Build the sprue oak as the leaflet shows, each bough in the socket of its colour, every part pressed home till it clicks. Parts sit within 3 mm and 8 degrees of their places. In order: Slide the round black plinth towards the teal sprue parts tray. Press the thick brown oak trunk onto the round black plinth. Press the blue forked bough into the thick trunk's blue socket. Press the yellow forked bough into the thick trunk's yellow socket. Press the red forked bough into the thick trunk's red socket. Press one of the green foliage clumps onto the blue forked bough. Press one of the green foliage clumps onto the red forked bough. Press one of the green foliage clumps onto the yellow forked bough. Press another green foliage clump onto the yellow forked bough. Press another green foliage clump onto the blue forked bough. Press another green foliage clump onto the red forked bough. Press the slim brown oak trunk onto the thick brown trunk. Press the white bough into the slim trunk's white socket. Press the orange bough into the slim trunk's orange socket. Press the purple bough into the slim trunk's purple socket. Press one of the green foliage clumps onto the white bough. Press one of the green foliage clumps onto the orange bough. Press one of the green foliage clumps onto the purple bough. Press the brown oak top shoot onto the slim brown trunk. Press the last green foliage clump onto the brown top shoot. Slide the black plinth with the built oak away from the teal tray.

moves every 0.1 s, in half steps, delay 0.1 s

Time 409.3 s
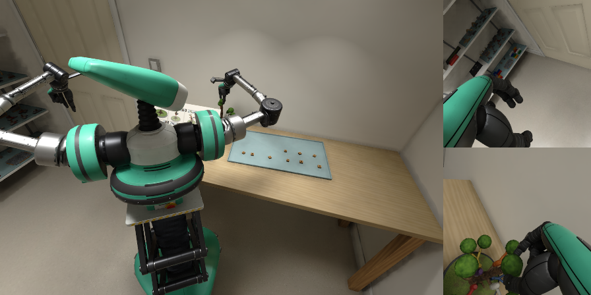C539 R505648549500600500469500595019t515522624i515569626m506545565r490542558l478541553e556614454 L322625474500600500575500434045t515484624i524424625m506423625r490460566l479461559e321592375

R502502499t501513497i501487497r500501500
R502506499498500501500t502515497i502485497m500500499r500501499l501501499
R502508499i502485496m500500498r500501498
R500508500t501512498i502487497m500500497l500501498
R500510500t500508498i501492498r500500498
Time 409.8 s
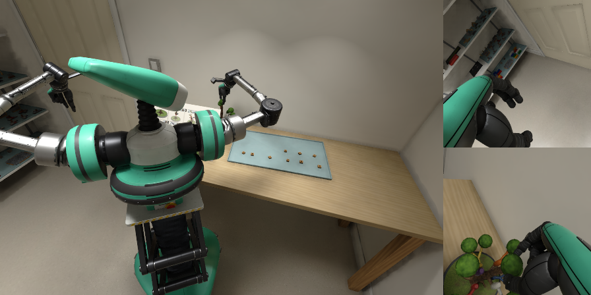C539 R505649549499600499469500595018t516523624i515568625m507545564r490543557l479541552e556614454 L322625474500600500575500434045t515484624i524424625m506423625r490460566l479461559e321592375

R500510500t500507499i500494499m500501500r500500499
R502512499m500500501r500500501l501499501
R502510499m500500502
R502512499
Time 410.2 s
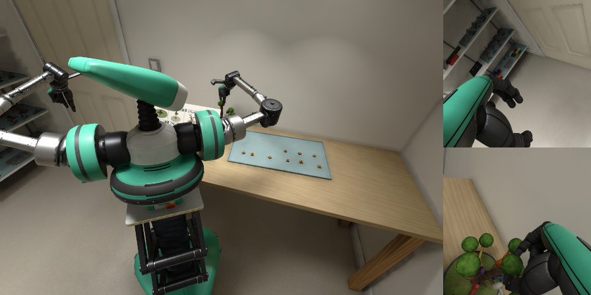C539 R505651549499600500469500595019t516522624i514569626m507545564r490543556l478541551e556614454 L322625474500600500575500434045t515484624i524424625m506423625r490460566l479461559e321592375

R500510500
R500508500
Rt500508498i501491498
Rt501510498i502490498m500500499r500500499l500501500
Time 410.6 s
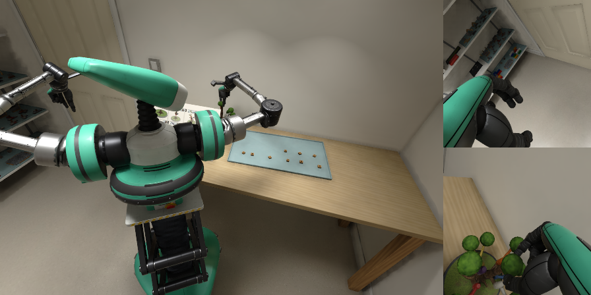C539 R505653548499600500469500595019t515523624i514569626m507545565r490543558l479541552e556614453 L322625473500600500575500434045t515484624i524424625m506423625r490460566l479461559e321592375

Rt501511497i502489497l500501499
Rt500514497i502487497m500500498
R500502500t500515497i502486497
R500498500r500501499
Rt501515497i502486496
R500498500t501513498i502488497
R500498500t500508498i501492498
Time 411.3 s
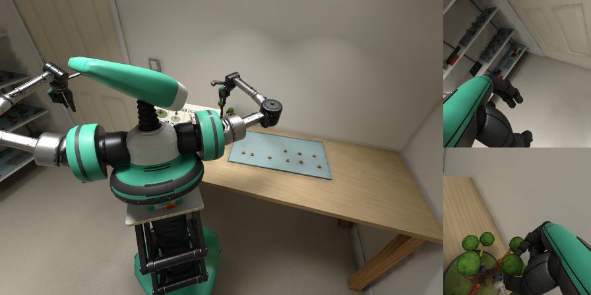C539 R505653549499600500469500595018t515523624i515568625m507545563r490543556l478542551e556614454 L322625474500600500575500434045t515484624i524424625m506423625r490460566l479461559e321592375

Rt500507499i501494499m500500501r500499500
Rr500499501l500500501
Rm500500502l500499501
hold
R500498500
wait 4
Rt500504499i501497499
Rt500501500i500499500
Rt500499500i500501500
Rt500498500i500502500
Rt500498500i500502500
Rt500497500i500503500
Rt500493500i500509500m500499503r500498502l501499502
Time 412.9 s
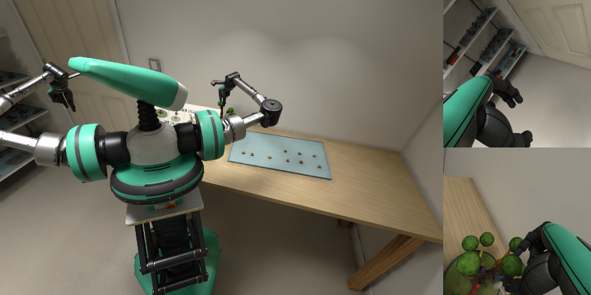C539 R505652549499600500469500595023t515520625i515571626m507545565r490542557l478541552e556614454 L322625474500600500575500434045t515484624i524424625m506423625r490460566l479461559e321592375

Rt500488500i500513500m500499506r500499504l500499504
Rt500485500i500516500m500500506l500499503
Rt500483500i500516500m500500505r500500502
Rt500484499i500516499m500500504r500500502l501500502
